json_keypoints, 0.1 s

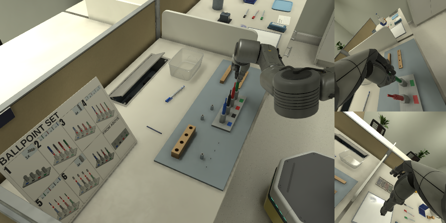R 604 -319 417, 0 0 -100, 100 0 0, 104, tips 9 -10 133, 25 112 135, 7 113 135, -11 113 131. L 569 117 137, 2 -4 -100, -33 94 -4, 2, tips 17 -41 134, 26 -57 135, 6 -60 135, -11 -46 61. Base. Camera 394 1126 865, 33 -65 -69, -89 -46 1
{"right": {"points": [604.7, -318.9, 537.1, 542.6, -318.9, 417.3, 666.3, -318.8, 417.0], "thumb": [8.8, -9.9, 133.1], "index": [24.9, 112.2, 134.9], "middle": [6.5, 112.7, 135.3], "ring": [-11.4, 113.1, 131.4]}, "left": {"points": [567.3, 121.2, 256.7, 565.9, 126.9, 136.4, 573.1, 106.3, 137.3], "thumb": [16.9, -40.7, 134.1], "index": [26.3, -57.1, 135.1], "middle": [6.2, -60.3, 134.7], "ring": [-11.0, -46.3, 60.8]}, "base": [0.0, 0.0, 0.000]}

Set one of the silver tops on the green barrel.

{"right": {"points": [604.8, -319.1, 537.2, 542.7, -319.1, 417.3, 666.4, -319.0, 417.0]}, "left": {"points": [570.7, 119.2, 256.8, 571.1, 127.0, 136.6, 570.1, 107.0, 137.0], "thumb": [16.8, -49.8, 131.3], "index": [24.9, -52.5, 133.3], "middle": [6.2, -56.1, 133.0], "ring": [-11.0, -46.3, 61.2]}, "base": [0.0, 0.1, 0.000]}
